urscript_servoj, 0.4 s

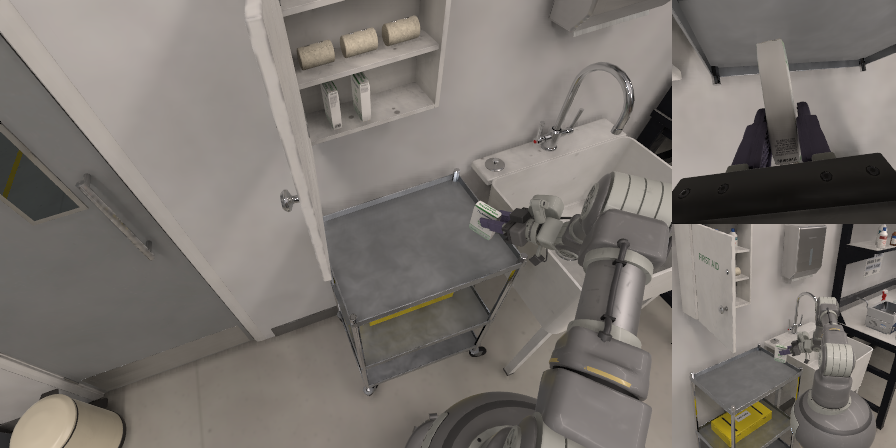R joints 92 76 -2 80 -84 -59 27, 183 -608 158, 83 -33 -45, 37 93 0, 30. Torso joints 352. Camera 188 97 997, 36 -50 -79, -88 -45 -12
servoj([1.6103, 1.3246, -0.0297, 1.3928, -1.4631, -1.0373, 0.4740])
rq_move(175)
set_torso([0.352])

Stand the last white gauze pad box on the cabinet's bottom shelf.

servoj([1.5195, 1.0422, 0.0540, 1.6820, -1.2287, -0.8870, 0.4162])
rq_move(185)
